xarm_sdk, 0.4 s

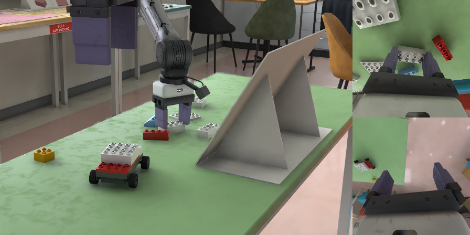R 401 -381 1044, 0 0 -100, 0 -100 0, 94. L 332 337 731, 0 0 -100, -70 -72 0, 58. Base. Camera 602 -986 1151, -19 94 -29, 98 20 2
right.set_servo_cartesian([401.1, -381.5, 1044.1, 180.0, 0.0, 0.0])
right.set_gripper_position(850)
left.set_servo_cartesian([331.6, 337.5, 731.0, 179.9, 0.0, -44.2])
left.set_gripper_position(521)
base.move(0.0, 0.0, 0.0)

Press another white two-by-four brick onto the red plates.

right.set_servo_cartesian([401.0, -381.7, 1044.4, 179.9, 0.0, 0.0])
left.set_servo_cartesian([331.0, 337.0, 734.0, 179.8, -0.1, -44.2])
left.set_gripper_position(421)
base.move(0.0, -0.2, 0.0)
